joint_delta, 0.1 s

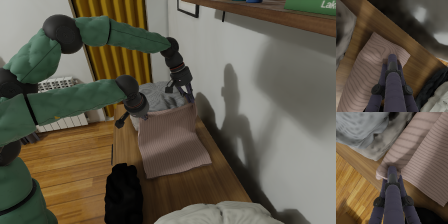R joints -70 87 -2 31 17 61 -46, 220 606 191, -22 48 -85, 93 36 -4, 8. L joints 63 19 9 66 10 53 39, 360 775 222, 38 12 -92, 86 31 39, 8. Torso joints 201. Camera 632 164 645, -44 67 -59, 85 53 -3

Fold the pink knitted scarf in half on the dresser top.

R511503523520486476486497 L459553501473403522592499
